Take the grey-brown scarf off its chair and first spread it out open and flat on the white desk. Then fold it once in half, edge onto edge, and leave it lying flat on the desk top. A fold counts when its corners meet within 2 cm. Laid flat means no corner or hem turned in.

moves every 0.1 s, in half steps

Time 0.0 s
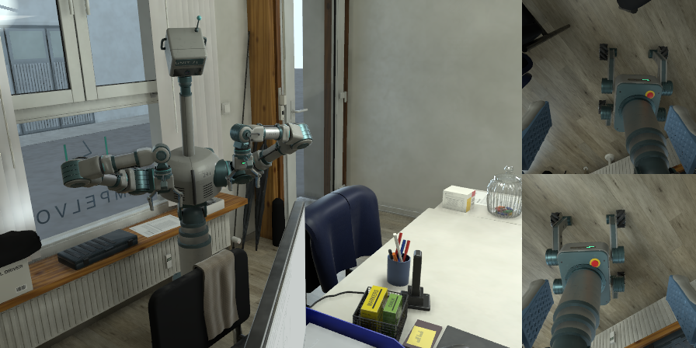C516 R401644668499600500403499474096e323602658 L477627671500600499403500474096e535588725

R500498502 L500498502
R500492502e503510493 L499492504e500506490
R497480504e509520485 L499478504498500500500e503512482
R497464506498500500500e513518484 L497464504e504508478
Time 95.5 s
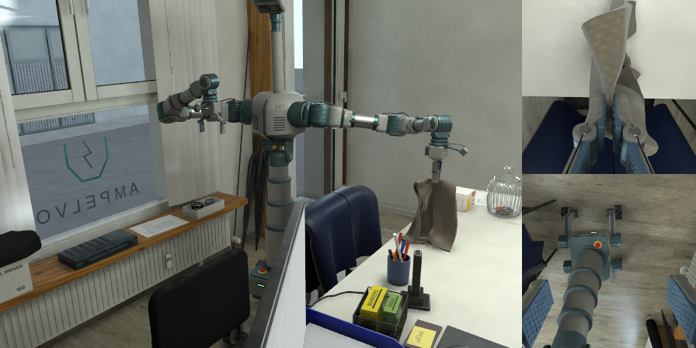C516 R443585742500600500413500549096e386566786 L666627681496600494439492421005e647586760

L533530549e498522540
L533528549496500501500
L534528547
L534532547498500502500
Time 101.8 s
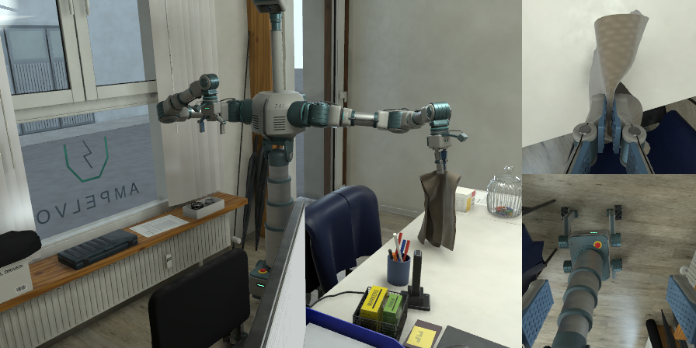C516 R443586742500600500413500549096e386566786 L661611658506598483414497450004e645579744

L480472466497536495500
L480474468497538495500
L480474468499538496500
L482476474498530498500
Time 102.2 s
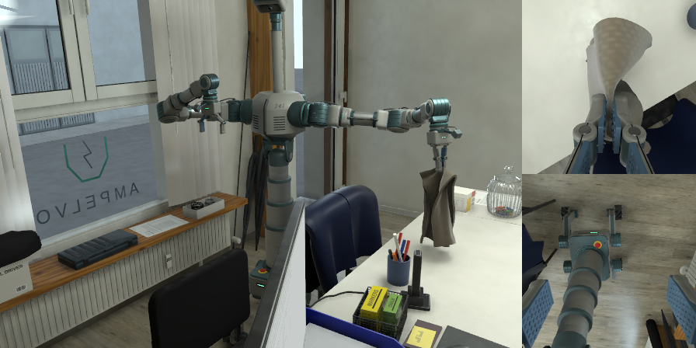C516 R443586742500600500413500549096e386566786 L657606650504598480403499476004e642577737

L490486488
hold
L501496506500502500500
hold
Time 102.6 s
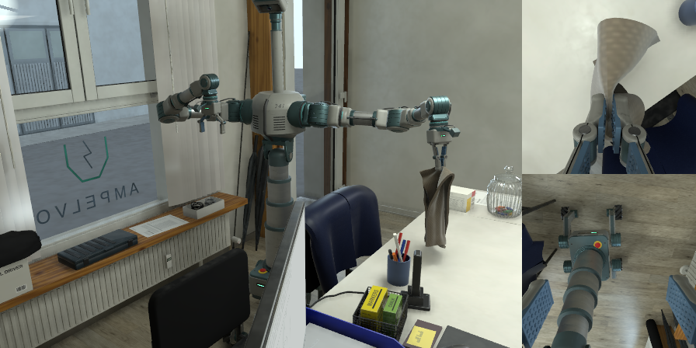C516 R443586742500600500413500549096e386566786 L656604648503598479402500482004e642576735

L499496504
L498496502498498502500
L495496503496492511500
L493496505492486523500
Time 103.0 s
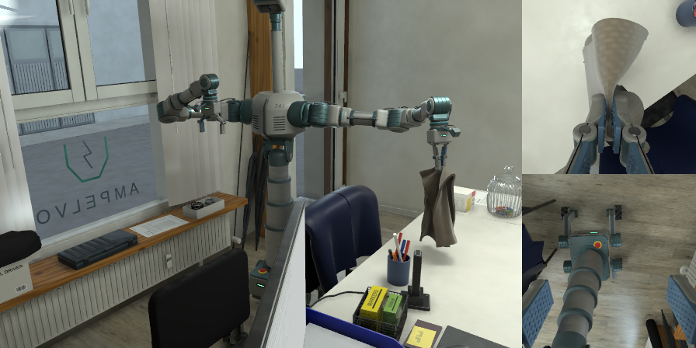C516 R443586742500600500413500549096e386566786 L655605648500598478402496479004e642577735

L493498503489484528500
L493498503489482528500
L493496505489482528500
L491496504488482530500
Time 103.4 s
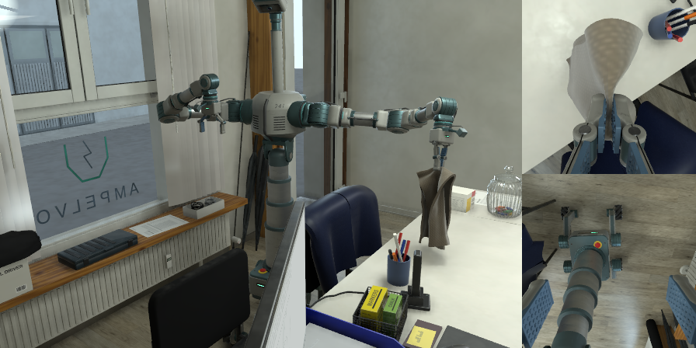C516 R443586742500600500413500549096e386566786 L654605648484594470409474468004e643579739

L491496502488482530500
L493498503489482528500
L491498502489482528500e503522515
L491498504487482528500e504528523
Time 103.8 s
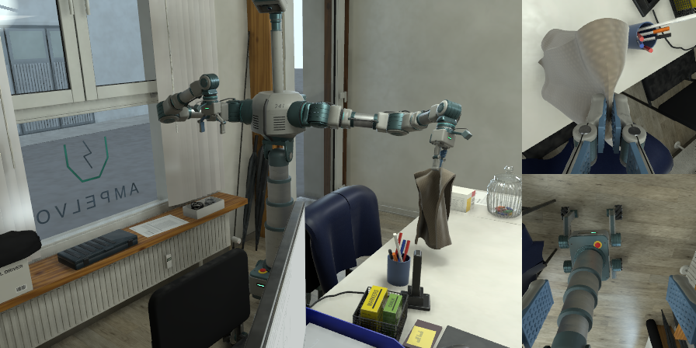C516 R443586742500600500413500549096e386566786 L653605648469586459422453460004e644582743

L491498504485482528500e503532525
L491498504483484527500e503532529
L491500504483484527500
L491500504481482527500
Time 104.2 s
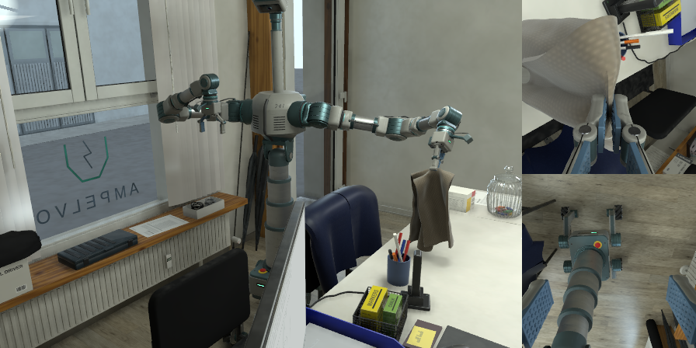C516 R443585742500600500413500549096e386566786 L651606648460573445438434457004e645589750

L489500502481484527500
L491498502481484527500
L491500504481484525500
L491500504479484525500
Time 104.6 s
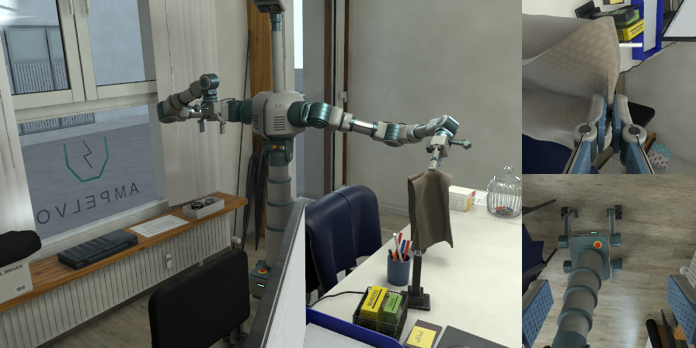C516 R443586742500600500413500549096e386566786 L649607648455556431458418461004e644598758

L491500504479484527500
L493500505483484525500
L495498503489490514500
L497496504
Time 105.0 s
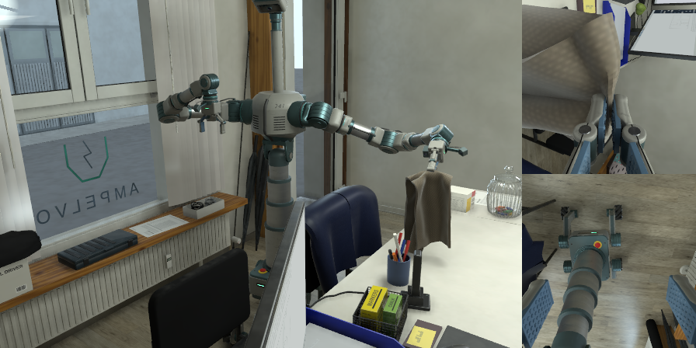C516 R443586742500600500413500549096e386566786 L648607648456541420475409468004e642606763

hold
hold
hold
hold
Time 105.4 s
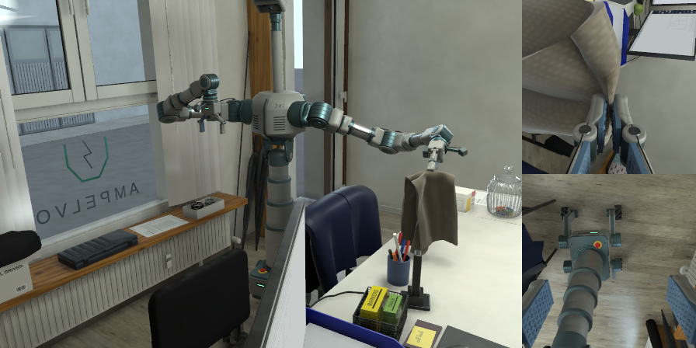C516 R443586742500600500413500549096e386566786 L648607648456540420475409468004e642607763

L501496504
L503496505
L501496504
hold
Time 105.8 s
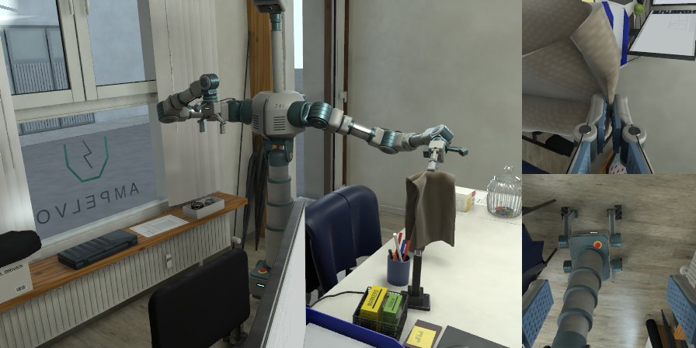C516 R443586742500600500413500549096e386566786 L649608648456541420475409468004e642607763

hold
hold
hold
hold
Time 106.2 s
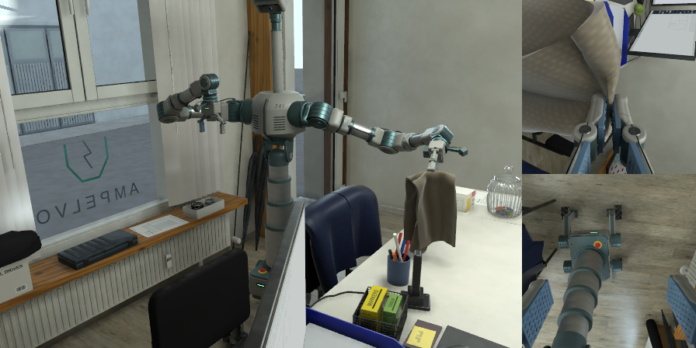C516 R443586742500600500413500549096e386566786 L648608648456541420475409468004e642607763

hold
hold
hold
hold
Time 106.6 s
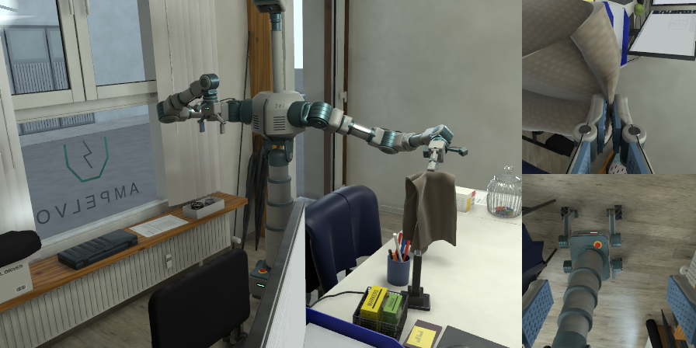C516 R443586742500600500413500549096e386566786 L648608648456541420475409468004e642607763

hold
hold
hold
hold
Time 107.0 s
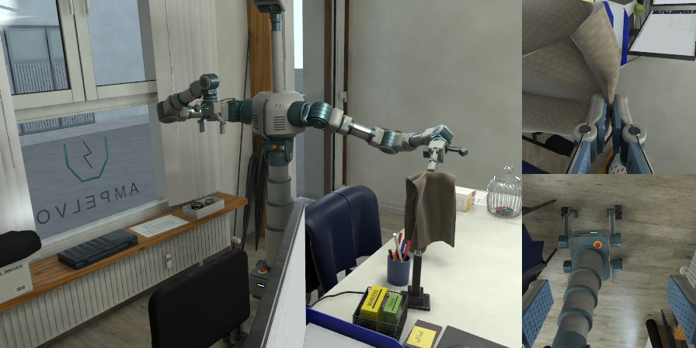C516 R443586742500600500413500549096e386566786 L648608648456541420475409468004e642607763

hold
hold
hold
hold
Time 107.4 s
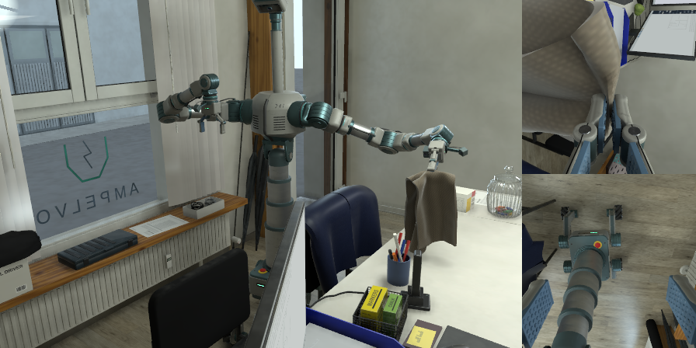C516 R443586742500600500413500549096e386566786 L648608648456541420475409468004e642607763

hold
hold
hold
hold
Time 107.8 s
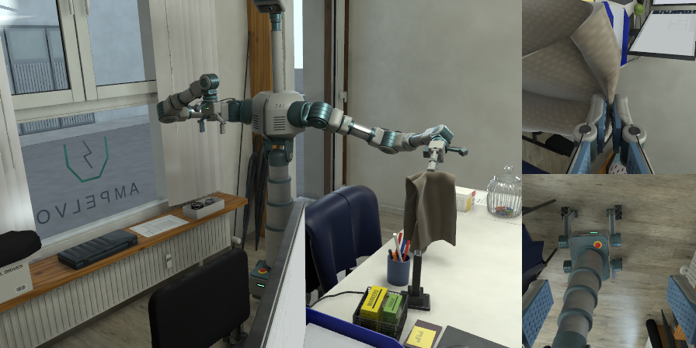C516 R443586742500600500413500549096e386566786 L648608648456541420475409468004e642607763

hold
hold
hold
hold
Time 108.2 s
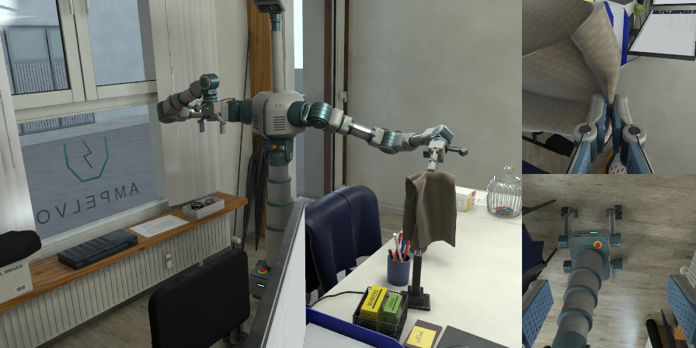C516 R443586742500600500413500549096e386566786 L648608648456541420475409468004e642607763

hold
hold
hold
hold
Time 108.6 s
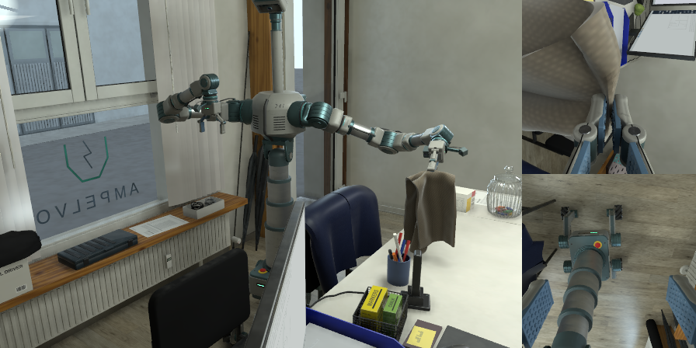C516 R443586742500600500413500549096e386566786 L648608648456541420475409468004e642607763

hold
hold
hold
hold
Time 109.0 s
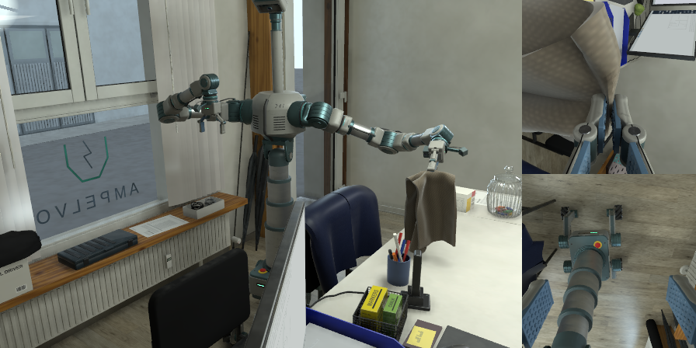C516 R443586742500600500413500549096e386566786 L648608648456541420475409468004e642607763

hold
hold
hold
hold
